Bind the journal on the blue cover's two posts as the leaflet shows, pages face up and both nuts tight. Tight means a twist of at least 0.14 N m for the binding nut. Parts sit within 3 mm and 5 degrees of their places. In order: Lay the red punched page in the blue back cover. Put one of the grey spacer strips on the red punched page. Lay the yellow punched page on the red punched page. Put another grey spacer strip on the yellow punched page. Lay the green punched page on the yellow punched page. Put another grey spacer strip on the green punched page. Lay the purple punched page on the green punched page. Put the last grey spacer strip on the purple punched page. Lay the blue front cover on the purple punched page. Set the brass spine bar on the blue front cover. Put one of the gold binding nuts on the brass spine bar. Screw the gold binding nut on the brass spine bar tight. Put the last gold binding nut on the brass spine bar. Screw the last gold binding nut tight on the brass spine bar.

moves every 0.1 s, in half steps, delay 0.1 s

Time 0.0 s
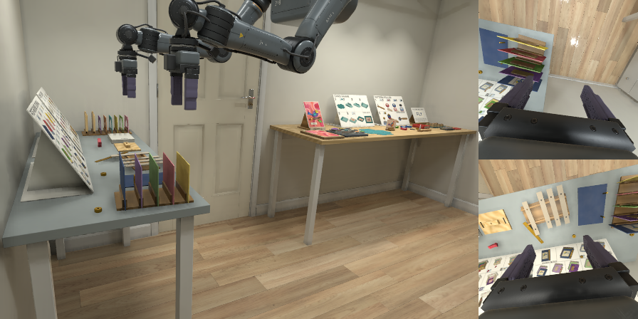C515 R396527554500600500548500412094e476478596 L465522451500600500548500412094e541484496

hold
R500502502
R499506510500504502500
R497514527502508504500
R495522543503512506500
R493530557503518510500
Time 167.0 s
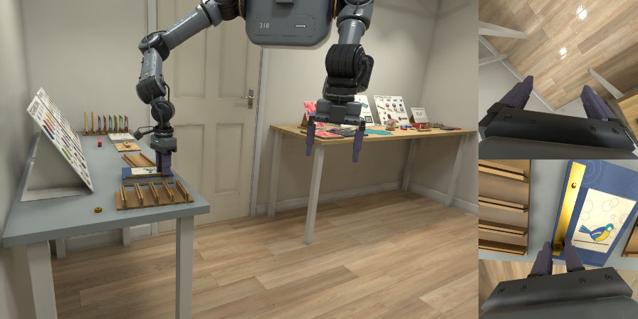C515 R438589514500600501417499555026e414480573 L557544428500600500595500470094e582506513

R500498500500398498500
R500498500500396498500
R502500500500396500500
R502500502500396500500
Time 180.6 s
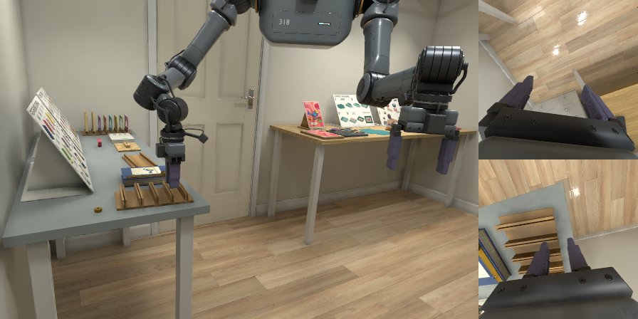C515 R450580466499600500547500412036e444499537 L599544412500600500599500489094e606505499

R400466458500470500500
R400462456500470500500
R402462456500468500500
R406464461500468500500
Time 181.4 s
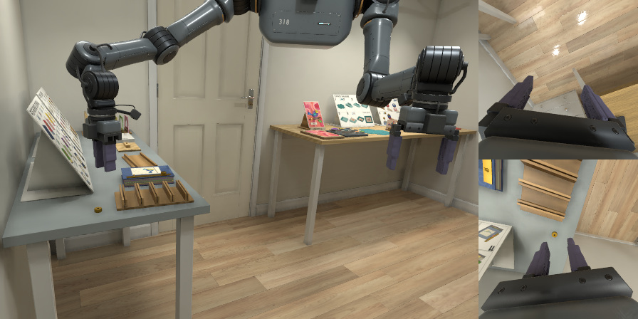C515 R410565451500600500580500441036e434479517 L599544412500600500599500489094e606505499

R488498498
R494500501500498500500
R500500500
hold
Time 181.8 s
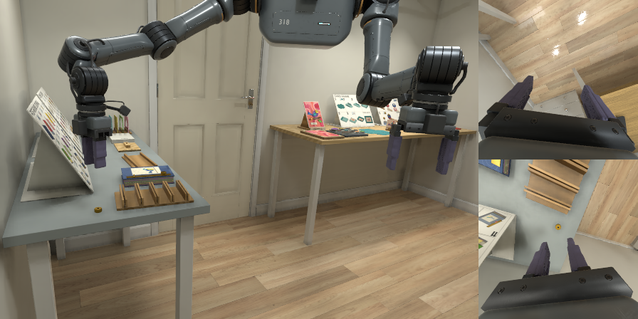C515 R407564450500600500583500444036e433478517 L599544412500600500599500489094e606505499

hold
hold
hold
R500508500e500510500 L500508500e500508500
R500524500e500524500 L500524500e500524500
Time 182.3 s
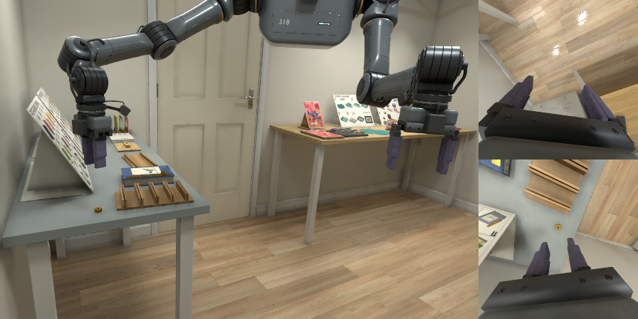C515 R407564450500600500583500444036e433479517 L599544412500600500599500489094e606506499

R500540500e502538498 L500540502e500538500
R500550500e502542498 L500550500e502542502
R500550500e502542498 L500550500e502542502
R500544500e502542500 L500544500e502542502
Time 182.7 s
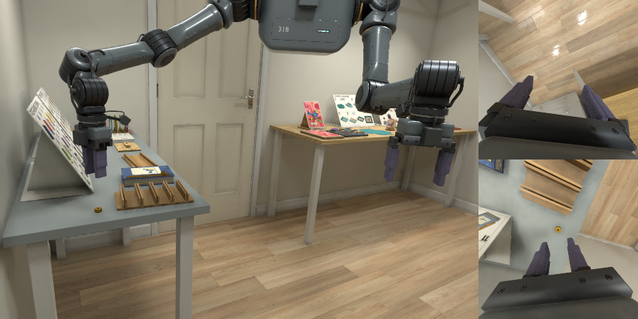C515 R408574450500600500583500444036e434488516 L599554412500600500599500489094e607515499

R500540498e500542500 L500542500e500540500
R500540500e500540500 L500540500e500540500
R500538500e498538500 L500538500e500540500
R498532500e498538502 L500532500e498540498
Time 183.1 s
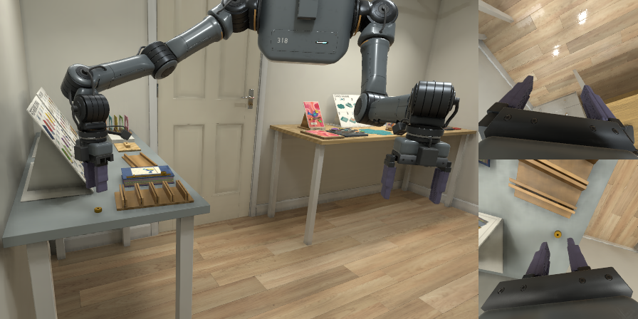C515 R408583450500600500583500444036e434497516 L599563412500600500599500489094e607524500

R498520500e496532502 L500520500e496534499
hold
hold
R502500498
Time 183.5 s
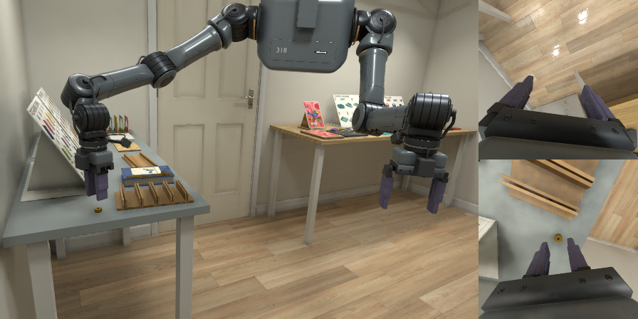C515 R407586450500600500583500444036e433501517 L599566412500600500599500489094e606528499

hold
hold
R500506500
R500514500
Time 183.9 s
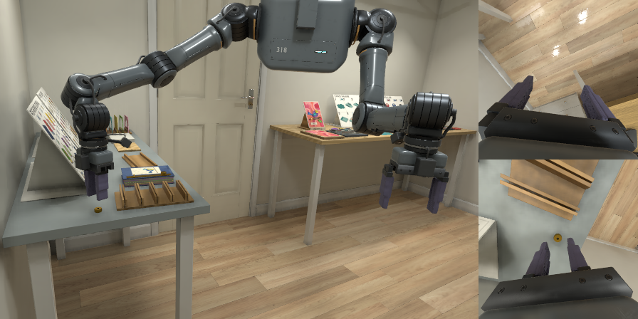C515 R408587450500600500583500444036e433501516 L599566412500600500599500489094e606528499

R500528500
R500536500
R500536500
R502532500
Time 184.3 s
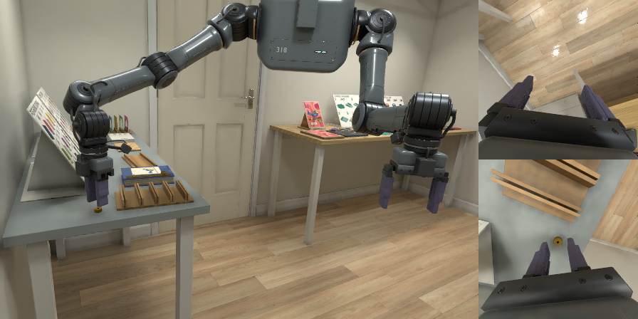C515 R408593450500600500583500444036e436502514 L599566412500600500599500489094e606528499

R502522500
R500512500
hold
R500502500
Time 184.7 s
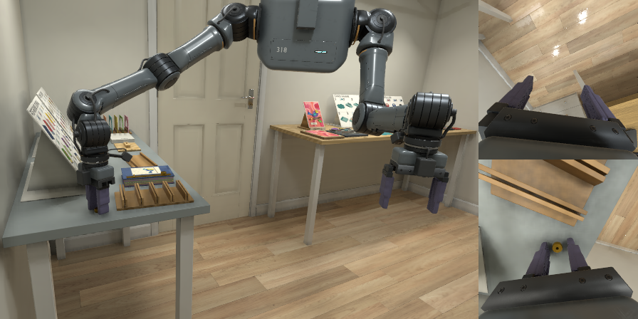C515 R408597450500600500583500444036e437502513 L599566412500600500599500489094e606528499

R500502500500500500464
hold
hold
hold
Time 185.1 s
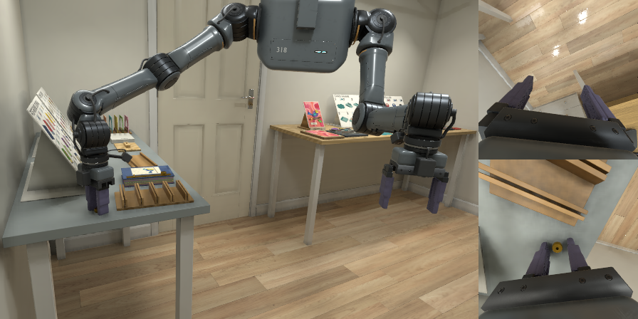C515 R408597450500600500583500444036e437502513 L599566412500600500599500489094e606528499

R500500502
hold
hold
hold
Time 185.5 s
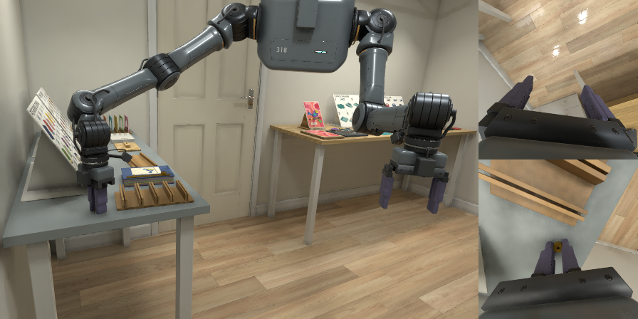C515 R408597450500600500583500444018e437502513 L599566412500600500599500489094e606528499

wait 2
R500496500 L500496500
R500484500e502484498 L500484500e500484500
R500468500e502466498 L500468500e500466500
R500454498e500456500 L500456498e500456500
R500448500e496456502 L500450500e498456498
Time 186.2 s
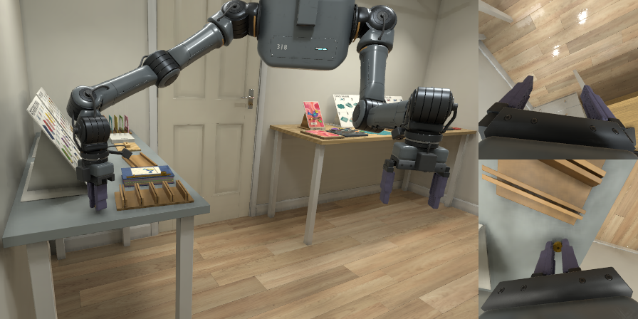C515 R408592450500600500583500444018e437496514 L599561412500600500599500489094e606522499

R500452500e498458502 L500452500e498458498
R500456500e500460500 L500456500e498460500
R500460500e500460498 L500460500e500460500
R500460500e500460500 L500460500e500460500
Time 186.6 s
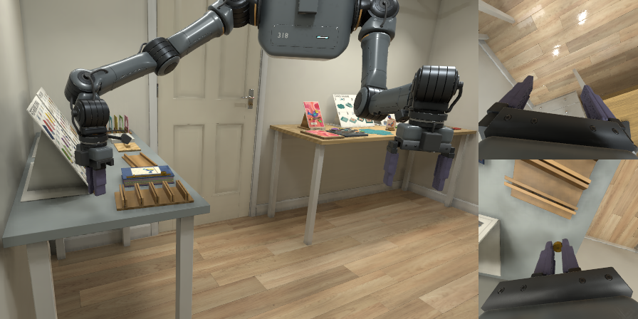C515 R408581450500600500583500444018e436487514 L599551412500600500599500489094e606513499

R500462500e502460498 L500462500e500460500
R500472500e505460495 L500472500e502460502
R500486500e505476495 L500488500e504476501
hold
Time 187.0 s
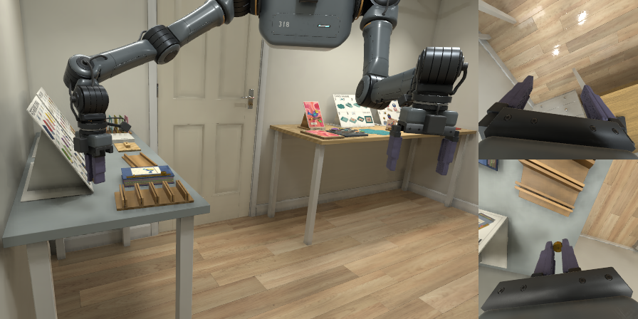C515 R408574450500600500583500444018e437479513 L599544412500600500599500489094e606505499

hold
hold
hold
R501500508500496500500
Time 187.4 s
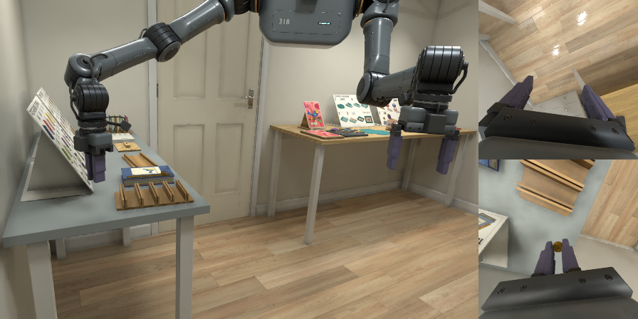C515 R408574450500600500583500444018e437480513 L599544412500600500599500489094e606505499

R503502522500488500500
R503502542500478500500
R503502558500470500500
R507500568500466500500
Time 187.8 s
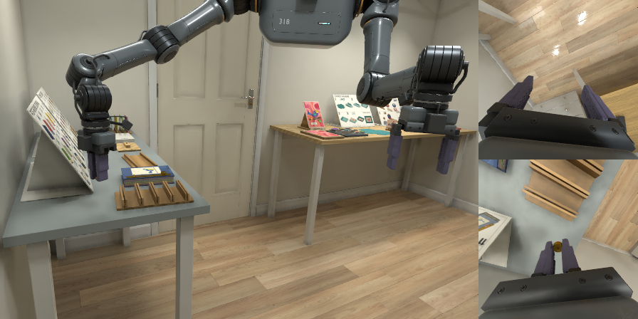C515 R408575456499600500589500455018e433483524 L599544412500600500599500489094e606505499

R507498574500464500500
R510496575500464500500
R510496579502464498500
R510498581502462498500
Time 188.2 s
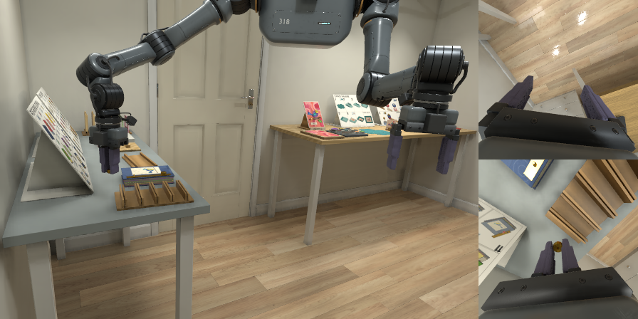C515 R410574473499600499598501481018e426482543 L599544412500600500599500489094e606505499

R508502580500462500500
R510506579500464500500
R510506575500464498500
R509510571500464498500
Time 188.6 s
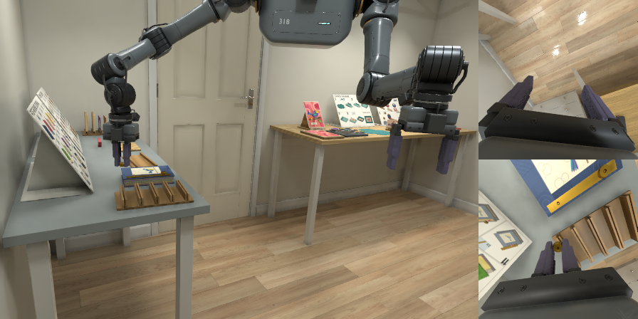C515 R413575490499600500600501509018e420475558 L599544412500600500599500489094e606505499

R508516565500466500500
R506518550500472500500
R504518534500480500500
R502514518500490500500
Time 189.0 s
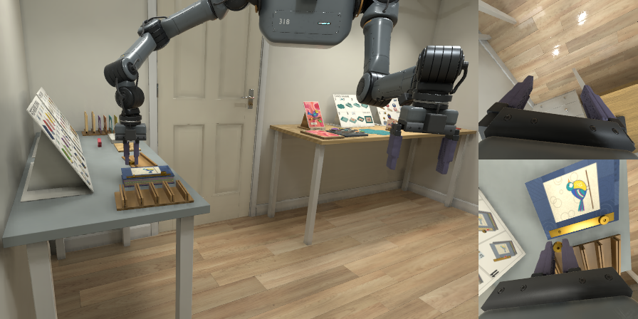C515 R414578503500600500595500532018e417469565 L599544412500600500599500489094e606505499

R501510506
hold
R500500498500500500500
R500500500
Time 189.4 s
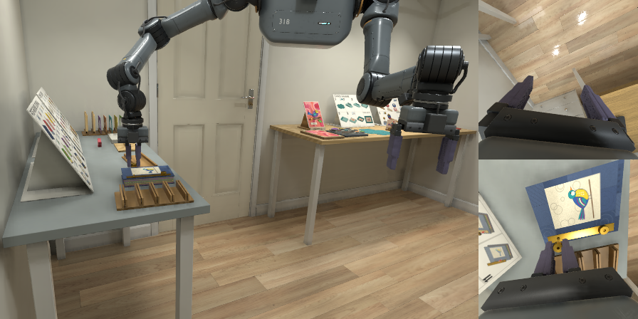C515 R415580504500600500594500535018e418469566 L599544412500600500599500489094e606505499

hold
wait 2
R500512500
R500522500
R502524498 L500500500
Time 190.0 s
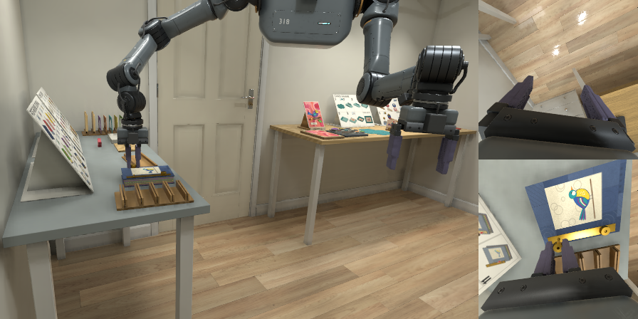C515 R415583505500600500594500535018e419471565 L599544412500600500599500489094e606505499

R500520498
R500516500
R500512502
R500510502
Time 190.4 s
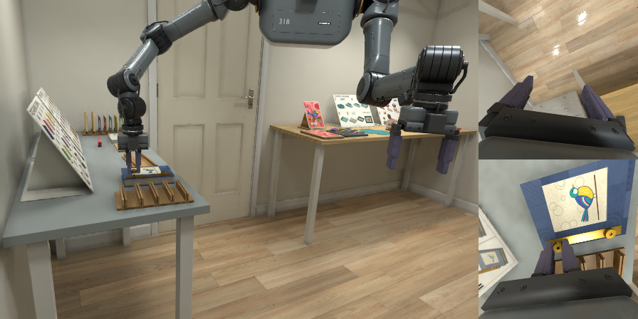C515 R415586504500600500594500535018e420474565 L599544412500600500599500489094e606505499

R500510500
R500508498
R500510498
hold
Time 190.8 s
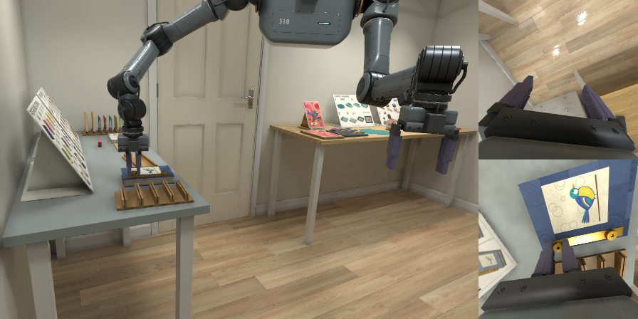C515 R415587505500600500594500535018e420475564 L598544412500600500599500489094e606505499

hold
hold
R500500498
R500490500
R500474500
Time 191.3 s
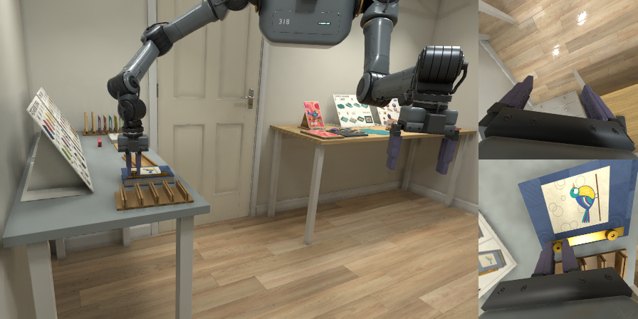C515 R415587504500600500594500535018e420474565 L599544412500600500599500489094e606505499

R498462500
R500468500
R502482502502498498500
hold
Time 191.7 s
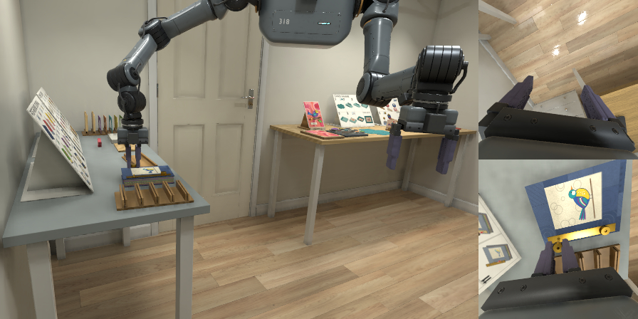C515 R415581505500600500594500535018e418470566 L599544412500600500599500489094e606505499

R500500500500500500500
R500502500
R500502500
hold
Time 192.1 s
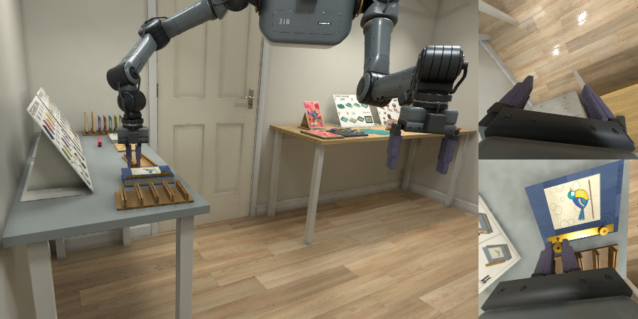C515 R415581505500600500594500535018e418470565 L599544412500600500599500489094e606505499

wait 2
R500512498
R500524498
R500528498
R498524500
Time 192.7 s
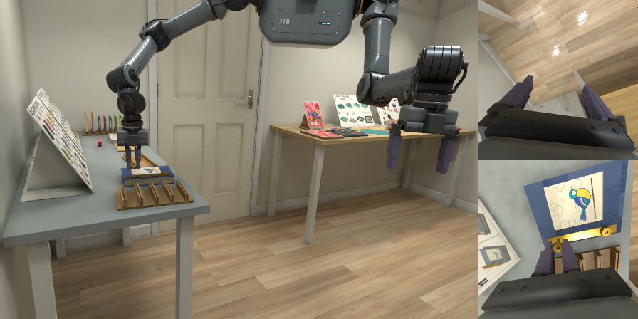C515 R415584504500600500594500535018e419473565 L599544412500600500599500489094e606505499

R498512500
hold
hold
hold
R500500500
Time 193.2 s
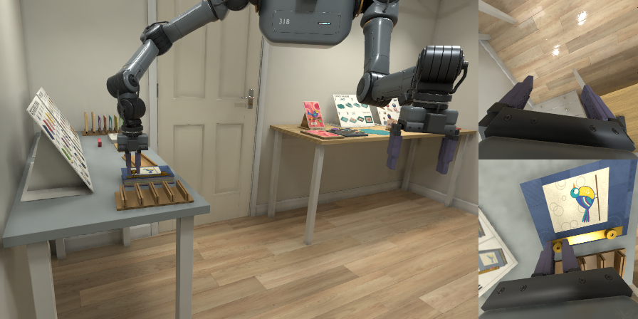C515 R415587504500600500594500535018e420474564 L599544412500600500599500489094e606505499

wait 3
R502502500
R504502499
R504504499
R500506500
R498506500
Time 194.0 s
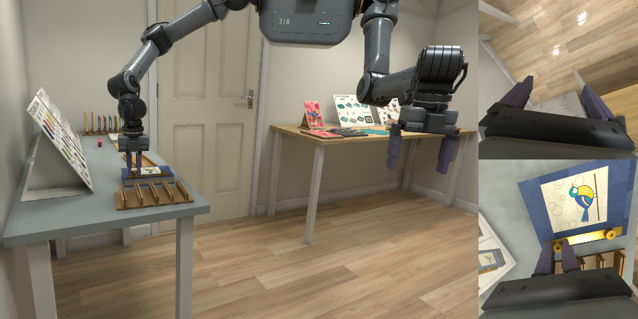C515 R415588504500600500594500535018e420475564 L599544412500600500599500489094e606505499

R500506498
R500508500
R500506500
hold
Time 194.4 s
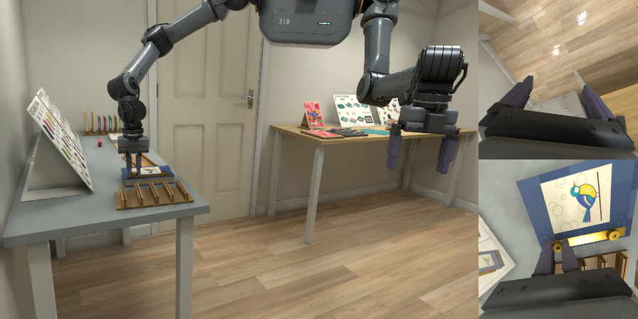C515 R415589504500600500594500535018e421476564 L599544412500600500599500489094e606505499

hold
hold
R500502500500500500514
R500502500500500500508
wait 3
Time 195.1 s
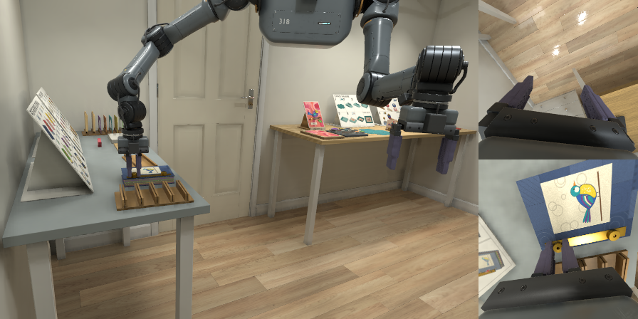C515 R415589504500600500594500535026e421476564 L599544412500600500599500489094e606505499

hold
hold
R500498498
R500498500498500500474
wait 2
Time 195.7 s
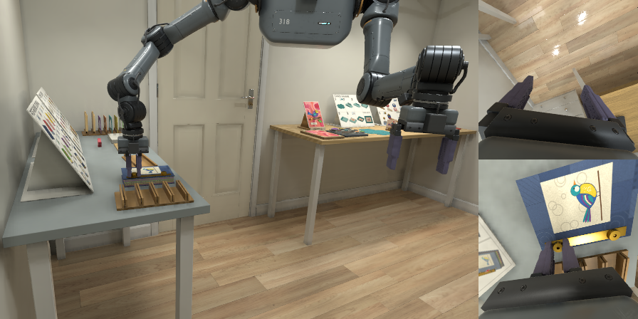C515 R415589504500600499594500535018e421476564 L599544412500600500599500489094e606505499

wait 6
R498500502
hold
hold
hold
R500500500500520500500
